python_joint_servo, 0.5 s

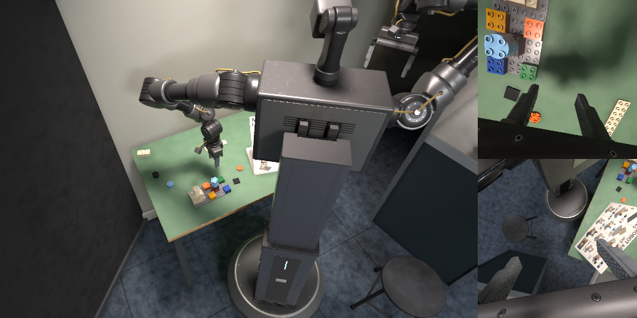R joints 144 42 -88 137 -72 66 -143, 267 -216 1426, -21 6 -98, 30 95 0, 110. L joints 42 64 -99 114 -44 -38 74, 254 388 847, 0 0 -100, 78 63 0, 54. Torso joints 930. Base. Camera -716 118 2022, 64 10 -76, 16 -99 1
right.servo_j([2.509, 0.731, -1.540, 2.384, -1.251, 1.146, -2.499])
right.gripper.move(0.110)
left.servo_j([0.727, 1.112, -1.734, 1.994, -0.764, -0.664, 1.299])
left.gripper.move(0.054)
torso.move(0.930)
base.move(0.000, 0.000, 0.000)

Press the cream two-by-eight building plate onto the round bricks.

right.servo_j([2.512, 0.730, -1.540, 2.380, -1.254, 1.148, -2.503])
left.servo_j([0.865, 0.968, -1.688, 1.614, -0.852, -0.403, 1.180])
torso.move(0.929)
